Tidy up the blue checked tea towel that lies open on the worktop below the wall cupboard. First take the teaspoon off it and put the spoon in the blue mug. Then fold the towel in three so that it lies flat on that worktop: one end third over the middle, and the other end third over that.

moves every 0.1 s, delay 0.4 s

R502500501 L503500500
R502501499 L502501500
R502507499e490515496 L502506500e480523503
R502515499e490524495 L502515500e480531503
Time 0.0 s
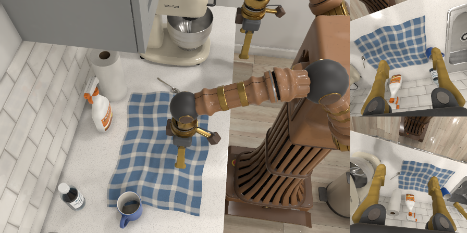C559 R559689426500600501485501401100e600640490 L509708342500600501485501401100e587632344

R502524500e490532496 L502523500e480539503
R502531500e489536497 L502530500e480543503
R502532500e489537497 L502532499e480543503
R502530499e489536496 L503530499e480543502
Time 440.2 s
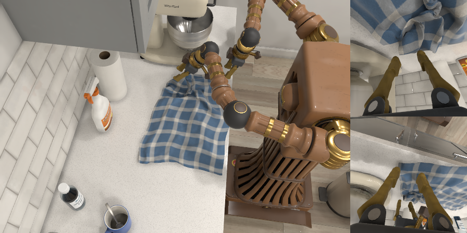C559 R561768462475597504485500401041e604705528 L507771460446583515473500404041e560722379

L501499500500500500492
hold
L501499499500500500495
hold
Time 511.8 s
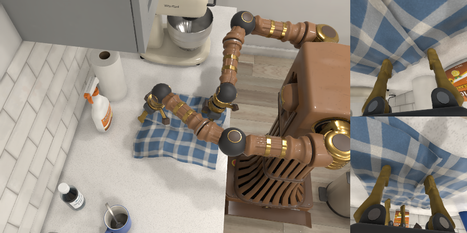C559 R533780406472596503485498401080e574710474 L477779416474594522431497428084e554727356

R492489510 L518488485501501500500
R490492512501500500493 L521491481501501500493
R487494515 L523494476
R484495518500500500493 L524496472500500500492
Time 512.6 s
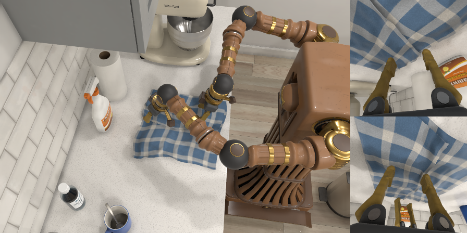C559 R529772411472596502485498401063e575707478 L482771409473594523431498428064e554724343

R477504523501500500500 L529505467
R478506522501500500496e497513499 L528508469501500498496e510512473
R480508519e495518496 L525510473
R485508514501500500500e495518495 L520511478
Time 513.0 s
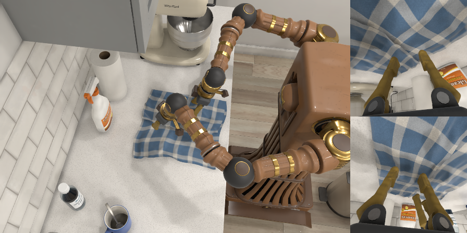C559 R522771417472596503485499401048e575707481 L490771399473594523431498428048e556725328

R490510510 L514511485
R495511506 L509512490
R498512503 L505512494
R499509501500500501503 L504509498500500500503
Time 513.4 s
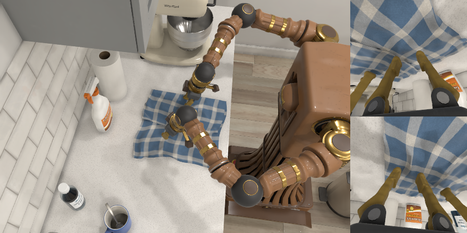C559 R514773425472596504485500401037e575709483 L499773389474594524431499428037e561727315

R501506500500500501503 L503505499500500500503
R502502500500500500496 L503502500500500500497
hold
hold
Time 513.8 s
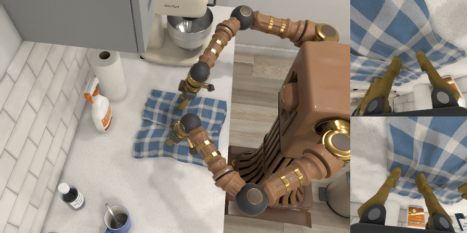C559 R511777427473596504485500401037e575712484 L502777385475594524431500428037e564729310

hold
hold
hold
hold
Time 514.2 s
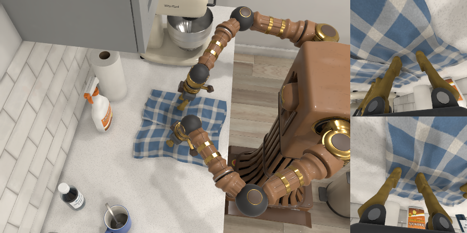C559 R510778427472596504485500401035e574713484 L502778385475594524431500428035e564729310

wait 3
R502502500 L503502500
R502505500 L503505500
R502506500 L503507499
R502505500 L502506499
R502502501 L501505498
R502502502 L501505497
R502502504
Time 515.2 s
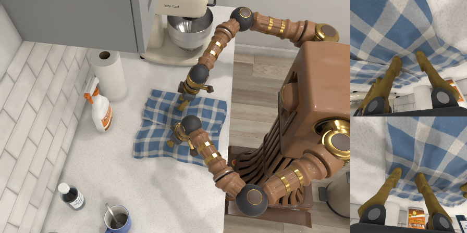C559 R510779427473596504485500401035e574714484 L502780385475594524431500428035e564730310

R502502505 L501505496
R502502505 L501505495
R502502505 L501505495
R502502505 L501505495
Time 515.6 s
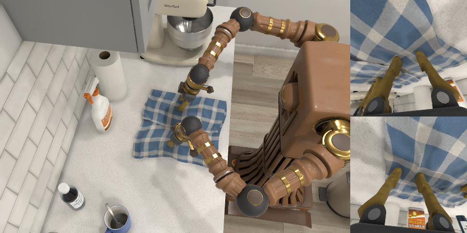C559 R511780428472596504485500401035e574714484 L502780385475594524431500428035e564730309

R502502506 L501505495
R502502506 L501505494
R502502506 L501505494
R503501505 L501505494e496509508
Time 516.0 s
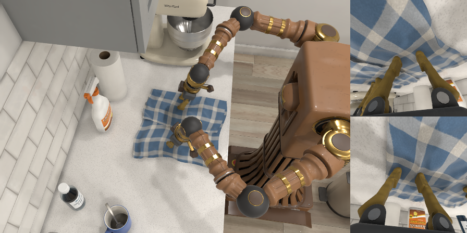C559 R511780429472596504485500401035e575714485 L502780384474594525431500428035e564730309

R503501504 L501505494
R502501503
hold
hold
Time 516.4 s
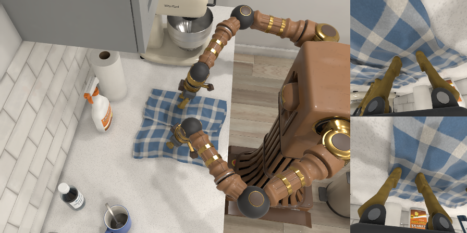C559 R511780431472596504485500401035e575714486 L502780383474593525431500428035e565730308

hold
hold
R502499501 L501502497
R502496501 L501498497
R502491501 L501493497
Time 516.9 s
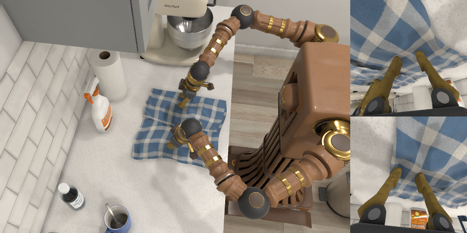C559 R511780431472596504485500401035e575714487 L502780382474594525431500428035e565731308

R503485500 L501488498500500500500
R505481495500499501500 L499483498
R507480489501497502500 L496481497501501501500
R509483481501495502500 L492482496
R510486476501493503500 L489485495501502501500
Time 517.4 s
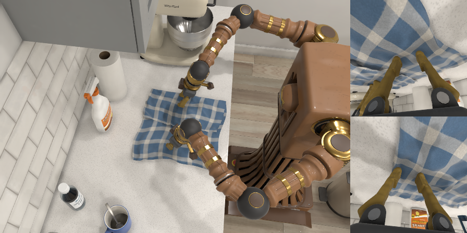C559 R511778432473596504485500401035e575714487 L502779382475594524431500428035e565730308

R512488471500491503500 L487489495501502502500
R513490467500490504500 L485492495501502502500
R515492462500489505500e496506483 L483495494502502502500e491506517
R516494458500488505503e494504476 L482496493502503501503e490507518
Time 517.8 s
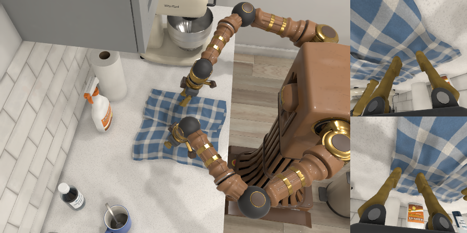C559 R513773428471596504489501401035e576710486 L500773381475593525430500428035e565728308

R517495455500486505503 L481497493502503501503e490506519
R518496452499485506496 L481497493501503502495e490504521
R519497451499485506500 L480497492501503502500e489504522
R519497451499485506500 L479496493501503502500e488504525
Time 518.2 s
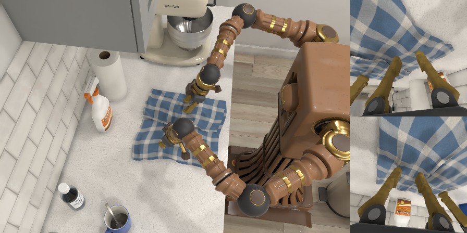C559 R516769417466594500500501400035e575708482 L494771379474593527428500430035e564727309

R519498451499485505500 L478497492502503502500
R519498450498485505500 L478499492502503502500
R520500448498484506500 L478499492502503503500
R521503447498484506500 L477500492502503503500
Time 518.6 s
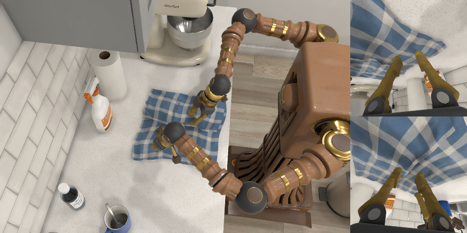C559 R521769401460592494517501401033e574707474 L487770377474592530426500433033e563727311

R521506446498483506500 L476500492502503503500
R521507448497484505500 L477502492502503502500
R520507452497485504500 L479502493502503502500
R519506457497487504500 L483503494502503502500
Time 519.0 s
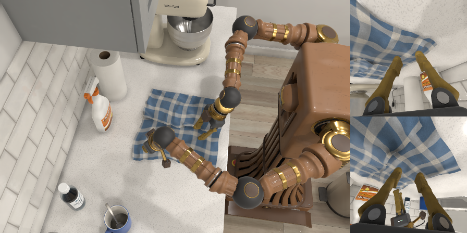C559 R527768385457589485534501406033e574708465 L479770374473591532423500436033e561728315

R516506464498489503500 L489503497502503502500
R513507471498492503500 L494504498501503502500
R510508478498494502500 L498506499
R508509483498495502500 L500507499501502501500
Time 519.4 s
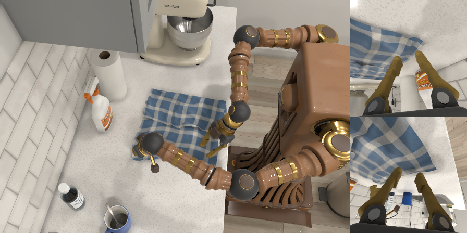C559 R533771368455586475550501413033e575710454 L470771372473589536421501439033e559728321

R506508489 L502507499
R505507493 L504506500
hold
hold
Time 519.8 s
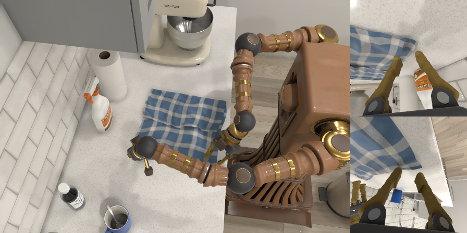C559 R536773358455584470558501418033e575712447 L466773371473588538419500441033e557728326

hold
R502500500
hold
hold
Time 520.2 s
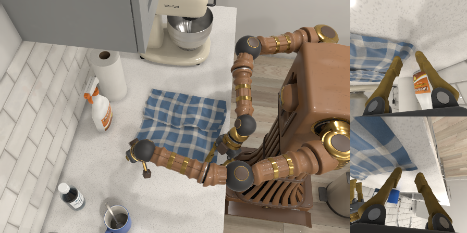C559 R537776356455584468559501419033e576714445 L464775370473588539419501442033e556729329

R500503499 L508502504
R499506498e497519499 L507506504
R499509498e497523499 L507509504
R499510498e497525500 L507509503
R500509499 L508508503
R501507499 L509505503
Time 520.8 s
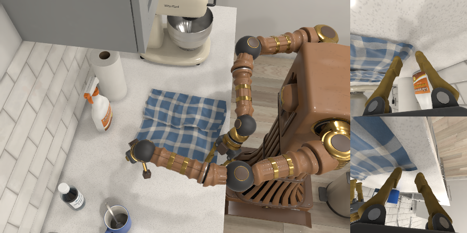C559 R537776356455584468559501419033e576714445 L464775370473588539419501441033e556729329

R502505500 L510503503
hold
hold
hold
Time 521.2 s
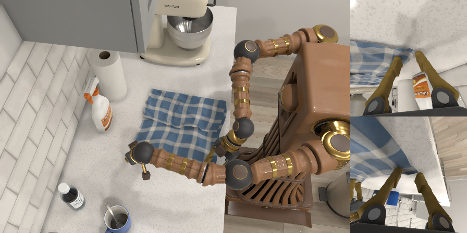C559 R536779355456584468559500420033e575719445 L463779370473588539419501441033e556731330

R501504501500500499495 L510501503499501500495
R501504502500500499490 L510501503499501500490
R500504502500500499490 L510501503
R501504501500500499497 L511501504500500501497
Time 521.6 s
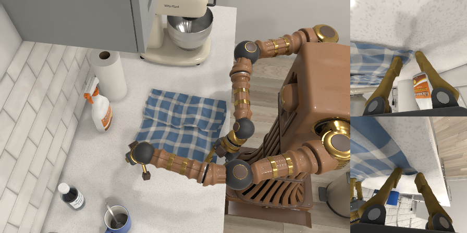C559 R536779355455583468559501420033e575720444 L464779370473588539419501442033e556731330

R501504502
R501504502500500499497 L511501504500501501497
R501503503
R501503502500500499497 L510501503499501500497
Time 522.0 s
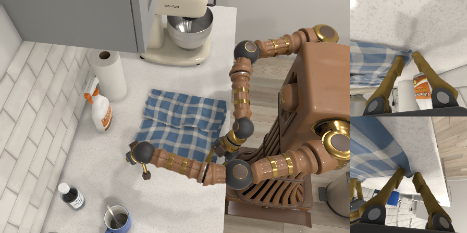C559 R535780355455583468559502420021e575720445 L464780370473588539419501442020e556731330

R500503503
R500503502500500499497 L509501503500500500497
R500503503 L509501504
R501503502500500499497 L508500504500501501497
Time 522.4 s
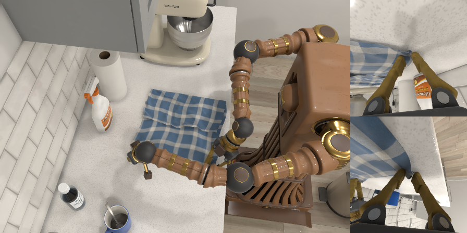C559 R535780356455583468559502420014e575720445 L465780371473588539419501441014e557732328

R501503503 L508500504
R501502502500500500497 L508499504499501501497
R501502502
R501502502 L508499503
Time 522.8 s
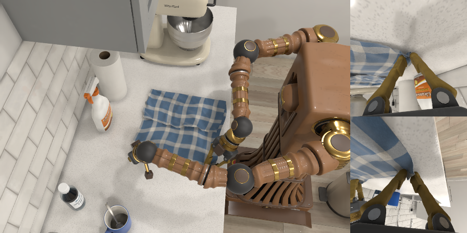C559 R535780357455583468559501420007e575720446 L466780371473588539419501441007e557732327

R500502503 L508499503
R500502503500500499500 L508499502500500500500
R500502503
hold
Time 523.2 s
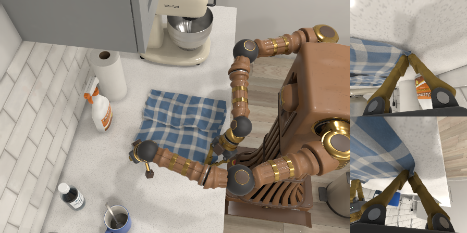C559 R534780357455583468559501420002e574720447 L466780372472588538419500441001e557732326

hold
hold
hold
hold
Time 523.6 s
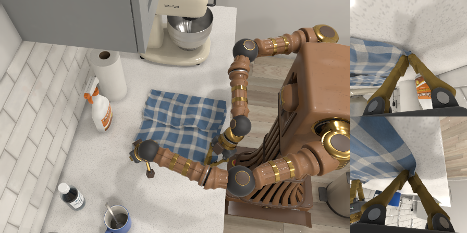C559 R534780358455583468559501420002e574720447 L467780372472588538419500441001e557732325

hold
hold
hold
hold
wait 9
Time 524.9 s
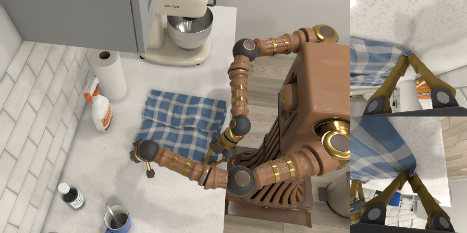C559 R534780358455583468560501420002e574720447 L467780372473588538419500441001e557732325

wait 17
R501499502500502499500 L506497502500499500500
R502496503499503499500 L506494504500497500500
R502492506498505498500 L506490506500495500500
R504487509497507497500 L507485509501493500500
R505482512496509496500 L508481512501491499500
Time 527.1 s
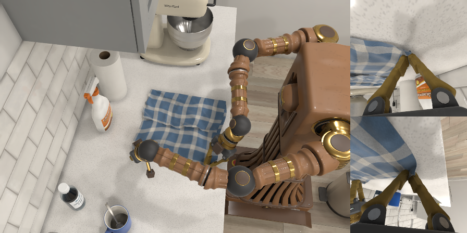C559 R534780358455583468560501420002e574720447 L467780372473588538419500441001e557732325

R506480515496510496500 L508479514501490499500
R505478517496510495500 L508478516500489498500
R506479519496510495500 L508478519500489498500
R506478521496510495500 L508478520501488498500
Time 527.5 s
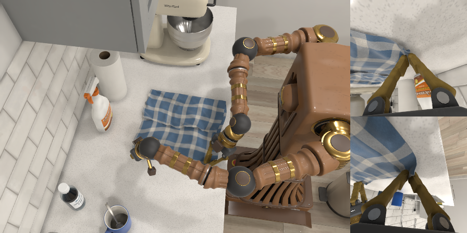C559 R534778360455584468555498417002e574719449 L467778373471588537422501437001e557730325

R507478521496510496500 L508479520501489499500e493495529
R506484515497507497500 L506484514e492499528
R504491508499504498500e498505508 L505491508500496500500
hold
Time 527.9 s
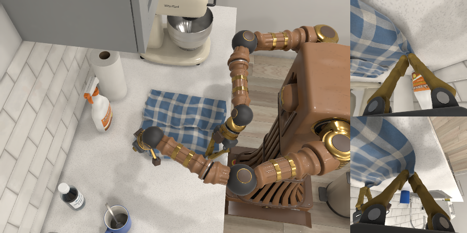C559 R535772365456585469546491411002e573715454 L469771378469589534431503428001e557726325

hold
hold
hold
L504499499
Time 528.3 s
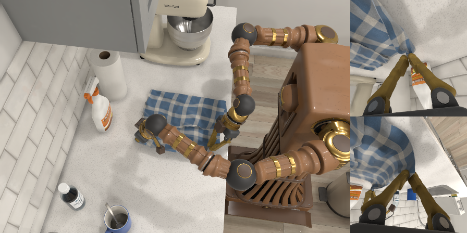C559 R537766370457585470537486408002e573712460 L470766384466589531438504422001e557724328

hold
hold
hold
hold
